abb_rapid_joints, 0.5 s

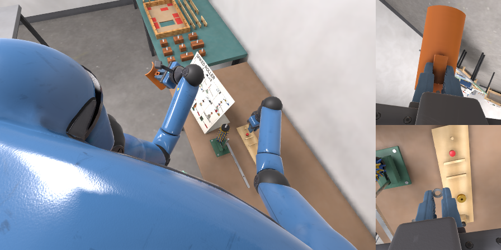R joints -17 28 65 0 -93 -33, 582 -67 962, 0 0 -100, 76 -65 0, 14. L joints 2 8 121 -57 -103 -106, 470 408 1200, 14 82 -56, -95 -6 -32, 17. Torso joints 842. Base. Camera 84 33 1747, 39 23 -89, 51 -86 0
T_ROB_R: MoveAbsJ [-16.5,28.0,65.5,-0.2,-93.2,-33.0], vmax, fine, tool0;
T_ROB_R: g_MoveTo 14.2;
T_ROB_L: MoveAbsJ [1.5,8.5,120.8,-56.9,-103.2,-106.4], vmax, fine, tool0;
T_ROB_L: g_MoveTo 17.5;
Set_torso [841.9];
Set_base [0.0,0.0,0.0];

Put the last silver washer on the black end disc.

T_ROB_R: MoveAbsJ [-24.1,26.1,79.5,-0.2,-105.5,-25.9], vmax, fine, tool0;
T_ROB_R: g_MoveTo 9.7;
T_ROB_L: g_MoveTo 9.7;
Set_base [0.0,-0.1,0.0];
